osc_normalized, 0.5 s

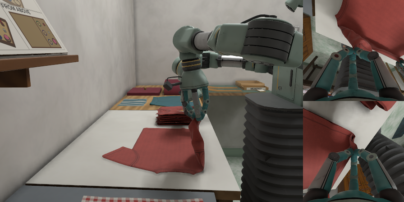R 426 -100 65, -27 2 -96, -96 8 27, 1, tips 0 -9 148, 5 5 148, -7 6 148. L 453 198 156, -14 1 -99, 81 -57 -12, 0, tips 0 9 148, 6 -5 149, -5 -5 148. Base. Camera 534 1020 368, 8 -98 -20, -100 -8 -2

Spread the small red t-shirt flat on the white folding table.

[0.046, -0.010, -0.028, 0.031, 0.207, 0.052, 0.54, 0.000, 0.000, 0.000, 0.000, 0.000, 0.000, 0.000, 0.000, 0.000, 0.272, -0.013, -0.237, 0.059, 0.110, 0.241, 0.50, 0.000, 0.000, 0.000, 0.000, 0.000, 0.000, 0.000, 0.000, 0.000, 0.000, 0.000, 0.000]
